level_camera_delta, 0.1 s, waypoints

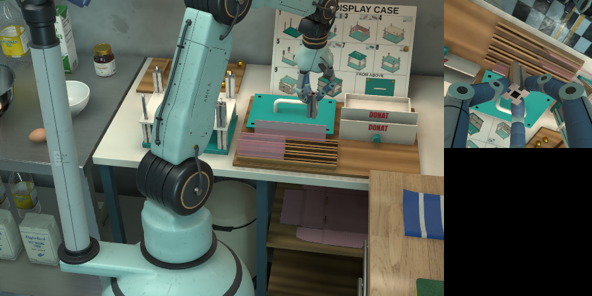R 199 876 1332, 0 100 0, -97 0 26, 20, tips 0 -17 144, 16 9 145, -17 9 145. Base. Camera 1088, -2 61 79, 100 3 0

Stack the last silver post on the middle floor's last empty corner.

R437481541500496501485t500511494i477491487m523491488 B500500500
